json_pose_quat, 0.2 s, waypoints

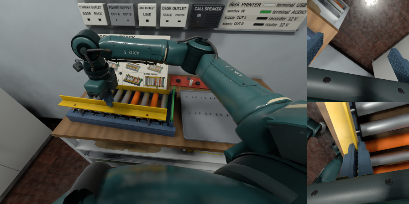R 455 -10 141, 0 0 -100, 83 -56 0, 4. L 433 341 257, 0 0 -100, 0 100 0, 110. Base. Head -24 45. Camera 104 -33 455, 64 -29 -71, -41 -91 0
{"right": {"position": [0.455, -0.010, 0.141], "rotation": [0.002, 0.884, 0.467, 0.000], "gripper": 0.004}, "left": {"position": [0.433, 0.341, 0.257], "rotation": [0.000, 0.001, 1.000, -0.001], "gripper": 0.110}, "base": [0.000, 0.000, 0.000], "head": [-0.423, 0.788]}

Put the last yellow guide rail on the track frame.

{"right": {"position": [0.454, -0.013, 0.136], "rotation": [0.000, 0.883, 0.470, 0.000], "gripper": 0.000}, "left": {"position": [0.433, 0.340, 0.257]}}
